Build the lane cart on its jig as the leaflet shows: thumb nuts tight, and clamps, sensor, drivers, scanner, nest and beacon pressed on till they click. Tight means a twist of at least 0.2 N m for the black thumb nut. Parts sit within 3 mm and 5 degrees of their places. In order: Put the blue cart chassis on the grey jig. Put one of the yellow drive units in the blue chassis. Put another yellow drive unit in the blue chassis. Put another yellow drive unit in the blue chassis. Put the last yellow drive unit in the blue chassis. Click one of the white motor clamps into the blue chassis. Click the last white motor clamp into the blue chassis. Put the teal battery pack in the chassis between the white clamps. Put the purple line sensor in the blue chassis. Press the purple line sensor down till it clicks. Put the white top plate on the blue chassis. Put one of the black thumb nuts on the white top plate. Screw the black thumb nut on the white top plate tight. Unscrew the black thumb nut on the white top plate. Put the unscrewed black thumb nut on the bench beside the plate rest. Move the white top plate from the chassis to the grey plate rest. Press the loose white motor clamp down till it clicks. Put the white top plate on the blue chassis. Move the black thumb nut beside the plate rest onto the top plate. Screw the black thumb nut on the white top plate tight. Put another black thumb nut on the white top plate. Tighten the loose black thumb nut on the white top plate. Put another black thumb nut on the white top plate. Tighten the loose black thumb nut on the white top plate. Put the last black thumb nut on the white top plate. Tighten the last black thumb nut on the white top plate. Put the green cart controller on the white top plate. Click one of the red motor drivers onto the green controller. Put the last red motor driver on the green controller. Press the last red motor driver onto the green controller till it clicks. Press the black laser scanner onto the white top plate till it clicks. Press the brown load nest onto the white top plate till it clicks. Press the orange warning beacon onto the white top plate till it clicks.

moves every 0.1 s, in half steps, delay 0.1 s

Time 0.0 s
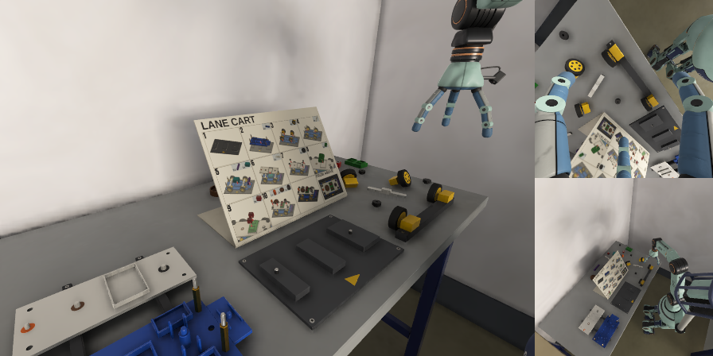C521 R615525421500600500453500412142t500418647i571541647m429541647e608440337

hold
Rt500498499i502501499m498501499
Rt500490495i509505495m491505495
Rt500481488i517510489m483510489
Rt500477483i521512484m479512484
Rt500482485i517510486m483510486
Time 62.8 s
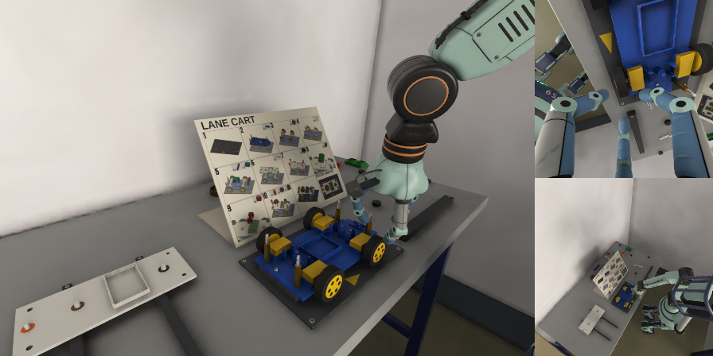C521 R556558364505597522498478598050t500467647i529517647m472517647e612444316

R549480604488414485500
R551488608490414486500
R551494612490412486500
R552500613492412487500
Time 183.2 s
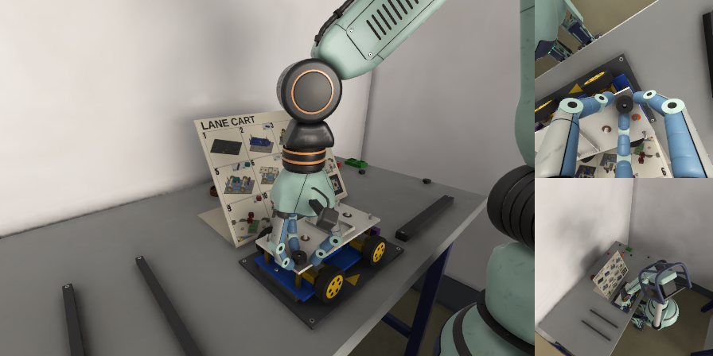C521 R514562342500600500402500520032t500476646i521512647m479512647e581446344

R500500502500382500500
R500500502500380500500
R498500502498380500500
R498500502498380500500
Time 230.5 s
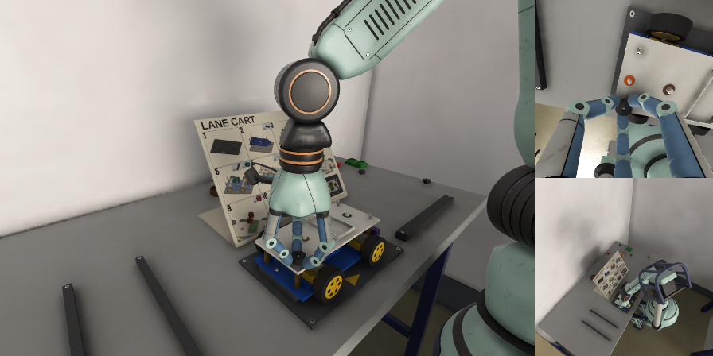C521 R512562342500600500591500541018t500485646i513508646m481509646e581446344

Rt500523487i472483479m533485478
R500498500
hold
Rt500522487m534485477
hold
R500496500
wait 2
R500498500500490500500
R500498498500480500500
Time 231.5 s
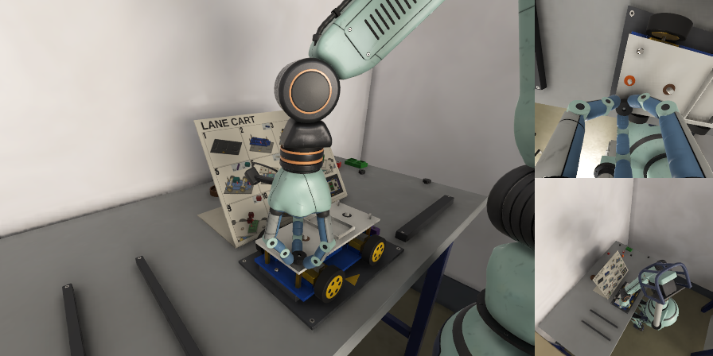C521 R512562342500600500591500541017t500486645i513508646m481509646e581446344

R500496498500476500500m534487478
R502496498500478500500m535487477
R502498498500486500500i474482479m535489478
hold
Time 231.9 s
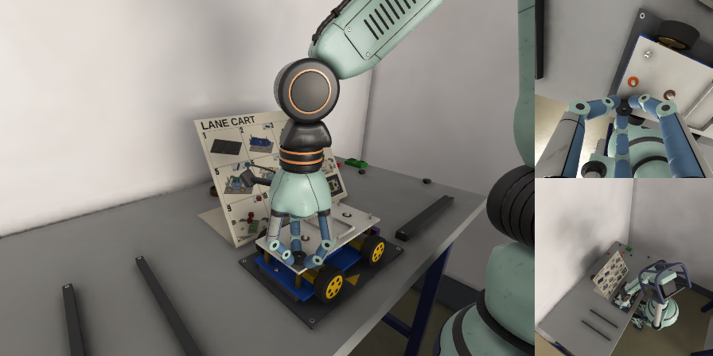C521 R512562342500600500584500555018t500486645i512509646m480508646e581446344

hold
R502496500500484500500t499522487i474480479m535487477
R502496498500468500500
R502498498500462500500
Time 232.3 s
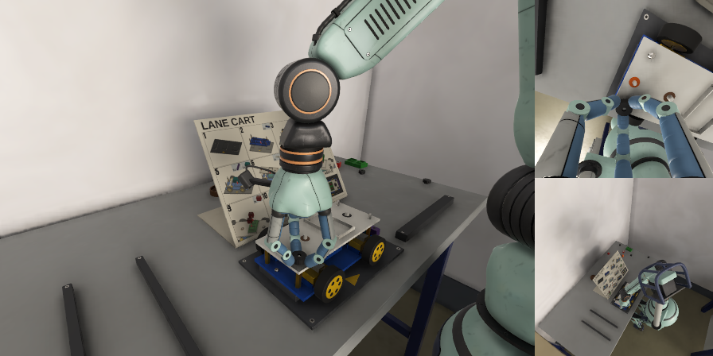C521 R512562342500600500581500559018t500485646i512510646m481509646e581446344

R502498500500464500500
R502498500500478500500t499522487i476477478m536490477
R502498500500492500500
Rt499522487i477475478m537493477
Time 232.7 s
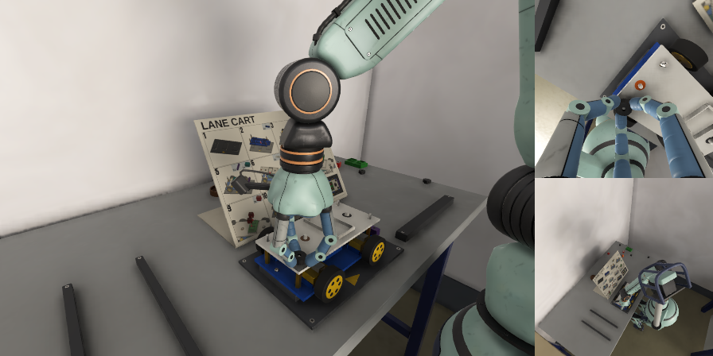C521 R512562342500600500565500576018t500486645i510512646m480506646e581446344

hold
R502498500500496500500t499522487i478474478m538494477
R502498500500484500500
R502498500500470500500t499522487i478474478m538494477
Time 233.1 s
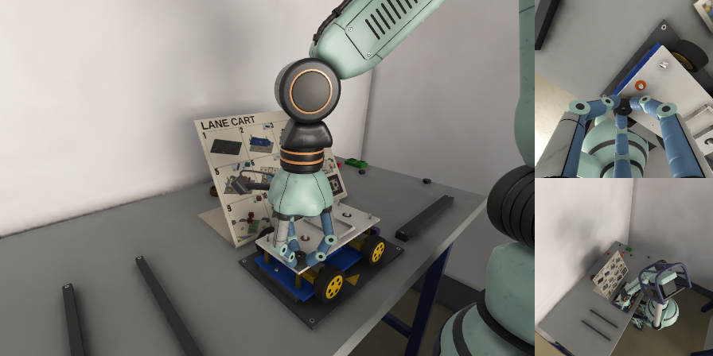C521 R512562342500600500564500577018t500486645i511511646m481507646e581446344

R502498500500462500500t499522487
R502498500500462500500t499522487m534489478
R500498502500462500500t499523486i471482477m525483481
R500496502500466500500t499523486i471498484m511475487
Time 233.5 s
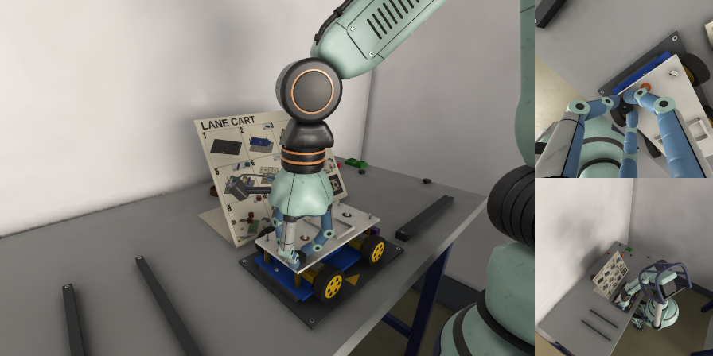C521 R513562341500600500543500590018t500485646i516494643m499520642e581446344

R503498505500478498500t500523486i477502488m500482496
Rt500522487m499489499
Ri477501487m502489496
Rt500523487i476500486m505489494
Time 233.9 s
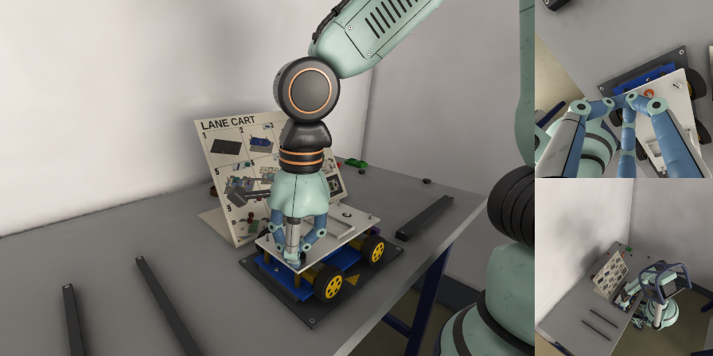C521 R512562341500600500527500596005t500488645i507491639m507504635e581446344

R502500502500500500500t500524486i475499485m506488493
Rt500525486m507488493
Rt500524485i474498483m508487492
Rt500524485i473498482
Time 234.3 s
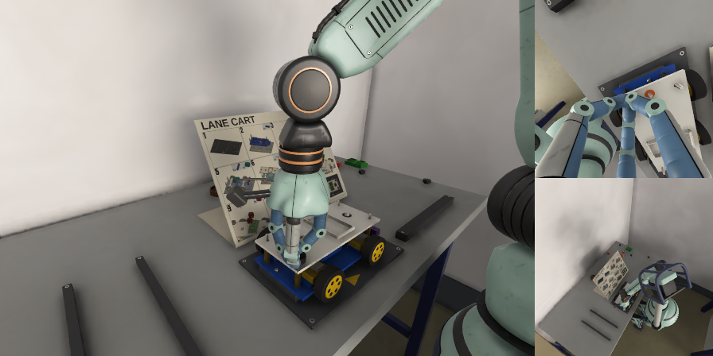C521 R512561340500600500527500596004t500491646i507491641m507504636e581446344

Rm508487491
Ri474496482m509489491
Rt500519488i477499485m505491494
Rt500504495i491507495m491500503
Rt500488500i509518503m475509509
Rt500483501i515522505m470512510
Rm471514511
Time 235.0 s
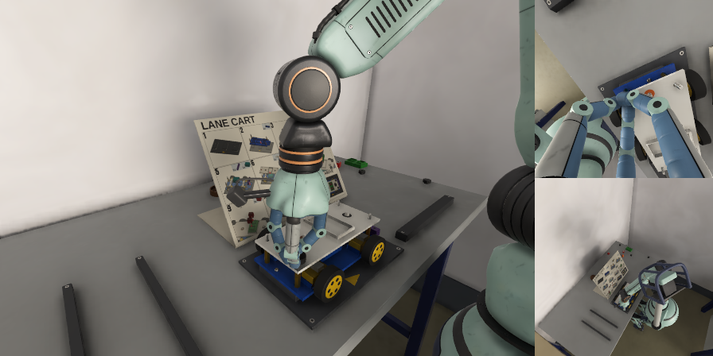C521 R512561341500600500527500596005t500487645i511493641m504503636e581446344

Rt500493501i509512503m471512510
Ri503505501m471511510
Ri500502500m470511510
Rm469512510
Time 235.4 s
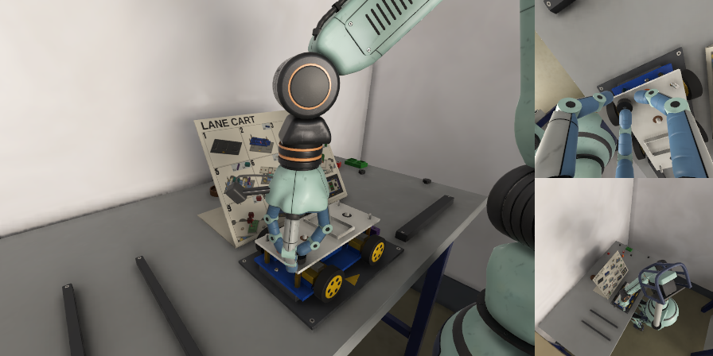C521 R512560341499600500527500596028t500474647i524513646m490508639e581446344

Rt500501500i499500500m468513511
Rm466514511
Ri498499500m464515511
Rm462516510
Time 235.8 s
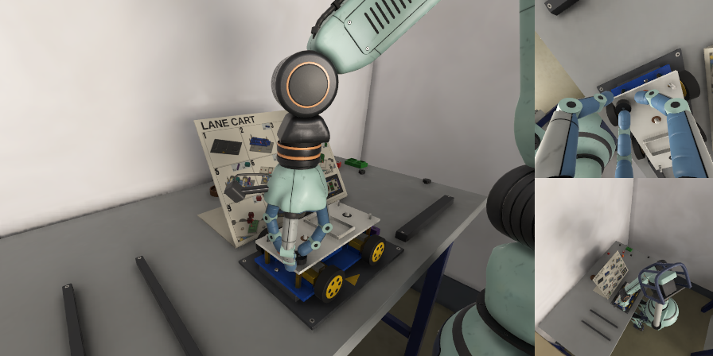C521 R511560341499600500527500596028t500475647i522513646m488508641e581446344

Rm461517510
Rm460517509
R512508500m460517509
R516500503m459517508
R511498504m462517507
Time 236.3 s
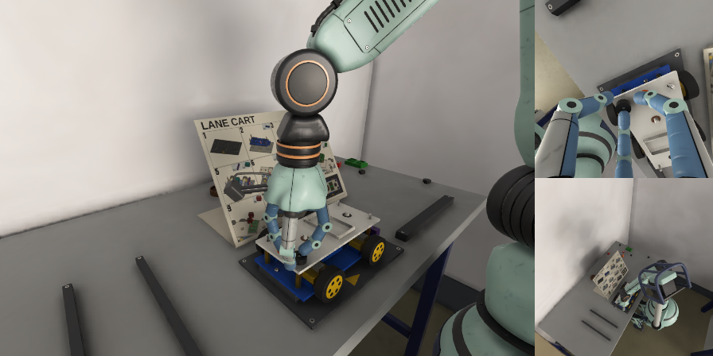C521 R511559341500600500527500596030t500475647i521512646m483509644e582446344

R504494503m503500499
R500492500m524491497
Rm527489496
Rm517493497
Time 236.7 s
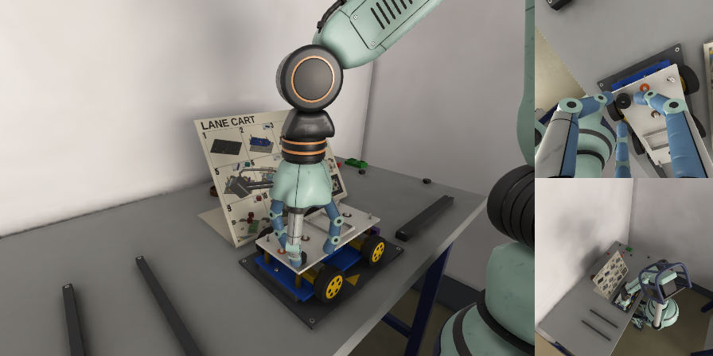C521 R513558342500600500527500596046t500475647i521512646m461520650e584445344

hold
hold
hold
hold
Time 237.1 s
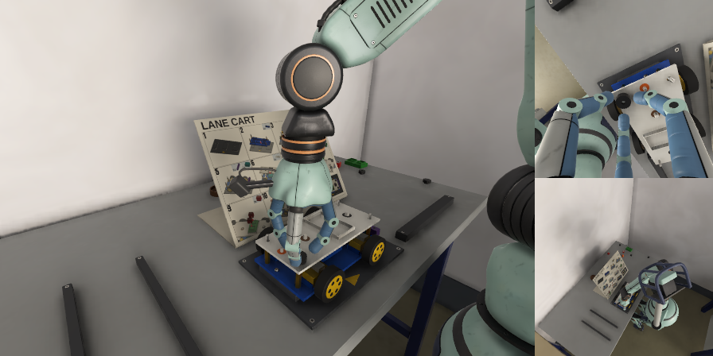C521 R513558342500600500527500596034t500475647i521512646m478513647e584445344

hold
R500502500
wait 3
R500502500
R502504498
R503508496
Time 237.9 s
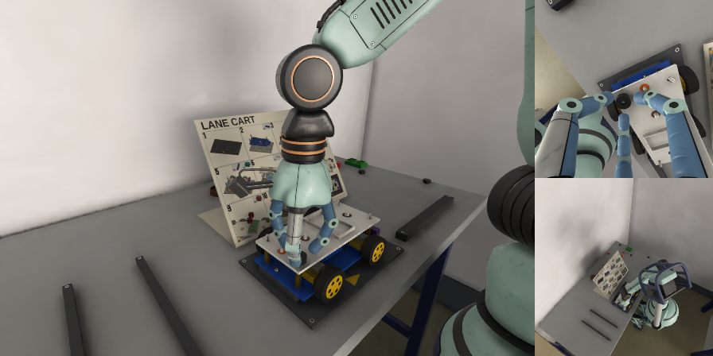C521 R513559342500600500527500596034t500475647i521512646m478513647e583445344

R500510498
R500510500
R500510500
R500512500
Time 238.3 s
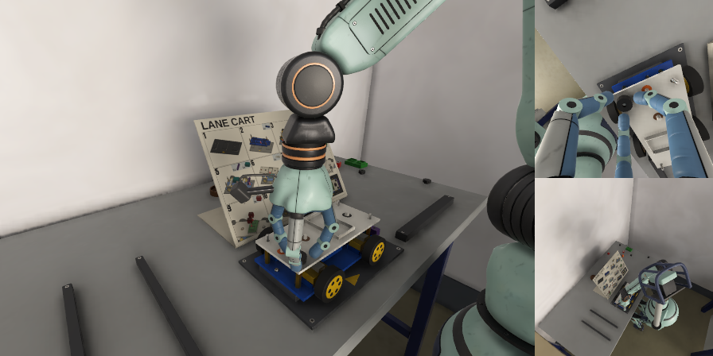C521 R513560341500600500527500596034t500475647i521512646m478513647e582446344

R500512500
R500512500
R500500500
hold
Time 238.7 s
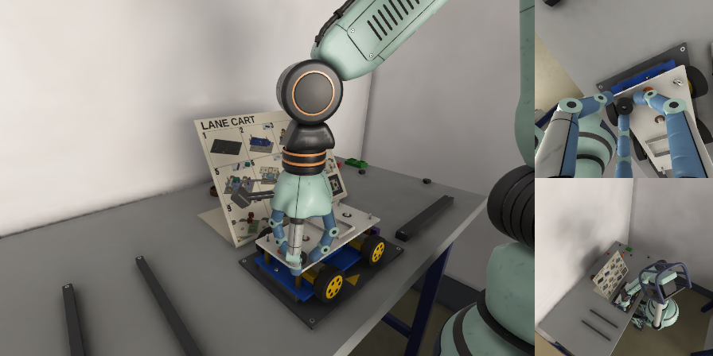C521 R513562341500600500527500596034t500475647i521512646m478512646e581446344

hold
hold
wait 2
R498500500500498500500t500505500i496498501m505497500
hold
